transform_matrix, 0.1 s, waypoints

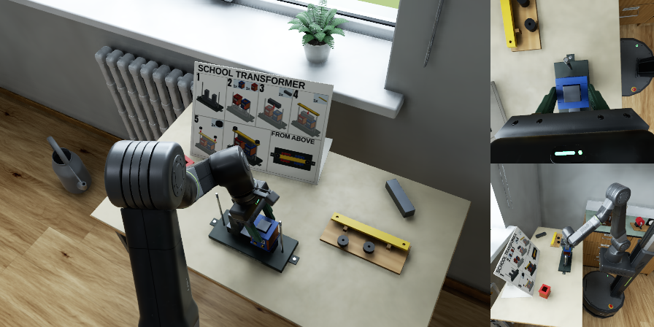R 483 95 104, 3 -30 -95, -100 -9 0, 58. Base. Camera 11 -308 1110, 47 43 -77, 58 -81 -10
matrix: 0.083 -0.996 0.028 0.483 -0.950 -0.088 -0.300 0.095 0.301 -0.002 -0.954 0.104; gripper: 0.058
base: 0.000 0.000 0.000

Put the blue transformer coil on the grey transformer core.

matrix: 0.090 -0.995 0.031 0.483 -0.948 -0.095 -0.305 0.096 0.306 -0.002 -0.952 0.109; gripper: 0.065
